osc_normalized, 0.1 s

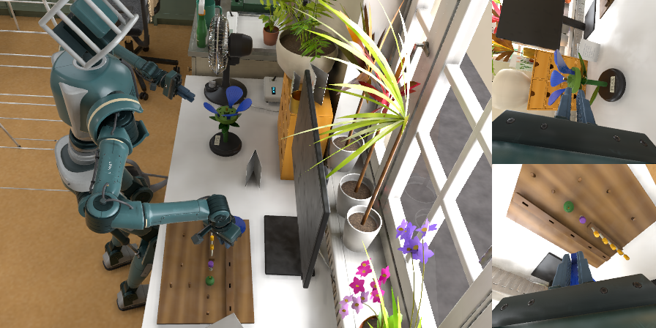R 247 -563 906, 18 8 -98, -44 90 -1, 13. L 401 109 946, 55 -80 -24, -14 20 -97, 11. Base. Camera -127 -1315 2111, 35 61 -71, 89 -44 6

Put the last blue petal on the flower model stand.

[0.032, 0.074, 0.028, 0.002, -0.012, 0.105, 0.84, 0.000, 0.000, 0.000, 0.000, 0.000, 0.000, 0.80, 0.000, 0.000, 0.000]
